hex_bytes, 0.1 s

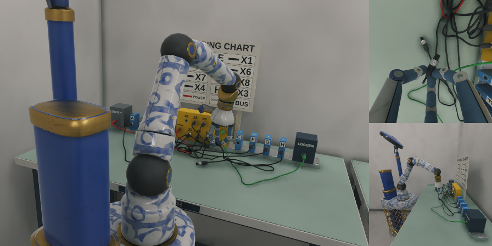R 153 437 1131, -9 99 13, 80 0 60, 8, tips 0 -16 146, 7 8 143, -7 6 143. Base. Camera 545, 2 31 95, 100 -6 0

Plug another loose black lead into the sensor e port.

7D38EA81877183E9C6FFF800800800800800800800800800800800800
